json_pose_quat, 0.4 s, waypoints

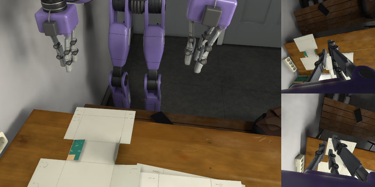R 547 -115 176, -1 0 -100, -3 100 0, 15. L 618 258 266, 0 -13 -99, -2 99 -13, 11. Camera 1179 218 618, -75 -13 -65, -16 99 -1
{"right": {"position": [0.547, -0.115, 0.176], "rotation": [0.003, 0.014, -1.000, 0.001], "gripper": 0.015}, "left": {"position": [0.618, 0.258, 0.266], "rotation": [0.000, -0.011, 0.998, -0.066], "gripper": 0.011}}

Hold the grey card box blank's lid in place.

{"right": {"position": [0.594, -0.083, 0.187], "rotation": [0.001, 0.016, -1.000, 0.000], "gripper": 0.000}, "left": {"position": [0.644, 0.219, 0.258], "rotation": [0.004, -0.019, 0.995, -0.099], "gripper": 0.000}}
